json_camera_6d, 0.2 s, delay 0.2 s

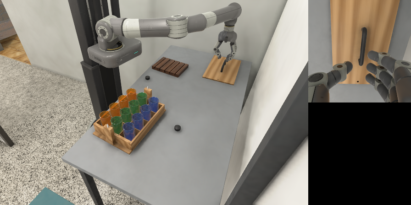R 466 -309 1311, 6 77 63, 91 21 -35, 31, tips 0 -28 175, 30 26 178, 0 26 178, -30 26 178. Base. Camera 741, 0 -75 -66
{"arm": {"position": [0.466, -0.309, 1.311], "rotation": [0.405, -0.597, 0.693, 0.913, 0.213, -0.349], "gripper": 0.031, "thumb": [0.000, -0.028, 0.175], "index": [0.030, 0.026, 0.178], "middle": [0.000, 0.026, 0.178], "ring": [-0.030, 0.026, 0.178]}, "base": [0.000, 0.000, 0.000]}

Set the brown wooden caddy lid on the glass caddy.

{"arm": {"position": [0.490, -0.306, 1.340], "rotation": [0.438, -0.592, 0.677, 0.896, 0.223, -0.384], "gripper": 0.032, "thumb": [0.000, -0.028, 0.175], "index": [0.030, 0.027, 0.178], "middle": [0.000, 0.026, 0.178], "ring": [-0.030, 0.027, 0.178]}, "base": [0.000, 0.000, 0.000]}
